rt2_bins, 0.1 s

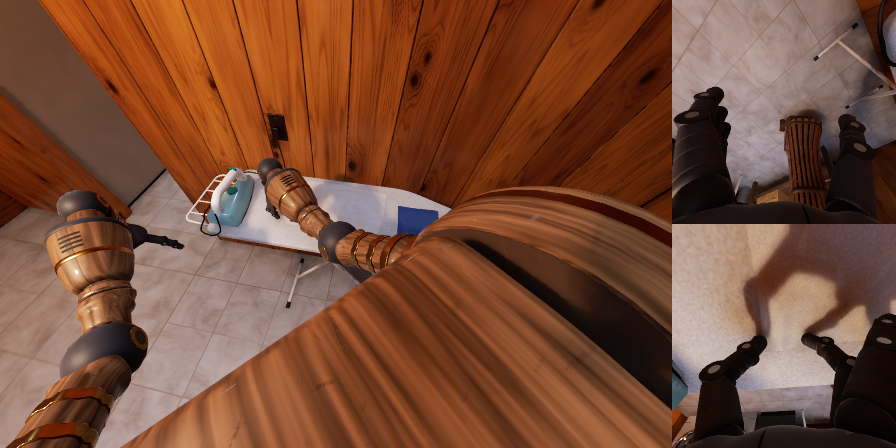R 680 -182 897, 0 0 -100, -73 -69 0, 40, tips 0 -29 145, 23 99 132, 0 28 146, -23 102 129. L 699 237 975, 0 0 -100, 0 -100 0, 126, tips 0 76 145, 23 -74 147, 0 -74 147, -23 -74 147. Camera 111 -41 1584, 50 -34 -80, -56 -83 0

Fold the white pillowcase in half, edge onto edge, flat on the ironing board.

0 128 127 128 128 128 128 192 128 128 128 128 128 128 128 128 128 128 128 128 128 128 128 128 128 128 0 128 128 128 128 128 128 128 128 128 128 128 128
